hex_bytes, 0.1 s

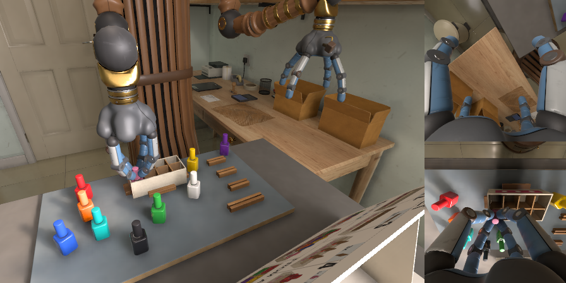R -184 354 485, -1 100 0, 95 1 -30, 14, tips 0 -17 179, 17 0 179, 0 17 179, -17 0 179. L 335 227 793, 0 100 -1, -79 -1 -61, 195, tips 0 110 179, 110 0 179, 0 -110 179, -110 0 179. Camera 445, 1 49 87, 100 -2 0

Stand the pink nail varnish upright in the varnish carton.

800801804800800800E768007EC80181A80080180081A8017E6800801800800800800800800000800800800800800800800800800800800800
